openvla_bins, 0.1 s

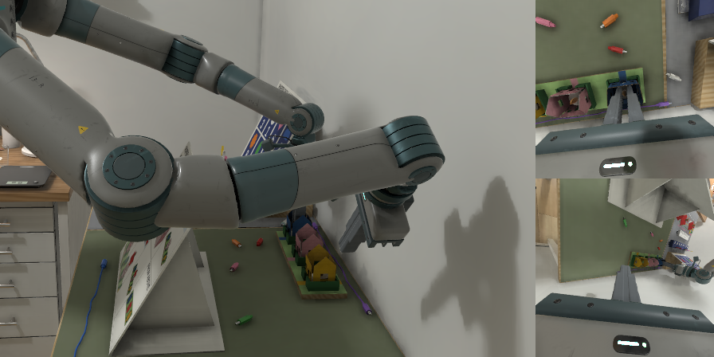R 128 102 1024, -19 53 83, -14 -85 51, 0. L 73 112 1574, -5 95 30, -13 -30 94, 11. Base. Camera 1412, 5 -95 -29

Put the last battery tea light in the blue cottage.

128 128 128 128 128 128 0 129 129 129 128 128 128 17 128 128 128
